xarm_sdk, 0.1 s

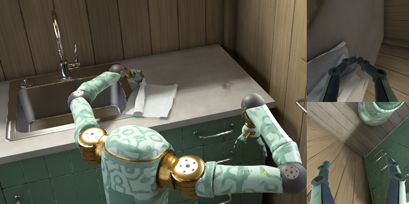R 302 -257 987, 0 0 -100, 0 100 0, 83, tips 0 -50 96, 0 49 97. L 631 357 955, 84 -13 -53, 52 -9 85, 0, tips 0 3 98, 0 -7 98. Camera -764 -604 1856, 71 47 -52, 51 -86 -7
right.set_servo_cartesian([302.4, -256.8, 986.6, -179.9, -0.1, 180.0])
right.set_gripper_position(850)
right.move_thumb(0.0, -49.5, 96.4)
right.move_index(0.0, 49.0, 96.9)
left.set_servo_cartesian([631.3, 356.9, 954.5, 121.7, -0.1, 80.8])
left.set_gripper_position(0)
left.move_thumb(0.0, 3.4, 97.6)
left.move_index(0.0, -6.8, 98.3)

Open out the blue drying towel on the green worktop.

right.set_servo_cartesian([302.4, -256.8, 986.6, -180.0, -0.1, 180.0])
left.set_servo_cartesian([634.1, 358.9, 949.4, 122.8, 0.0, 89.8])
left.move_thumb(0.0, -11.5, 89.3)
left.move_index(0.0, 15.4, 86.4)
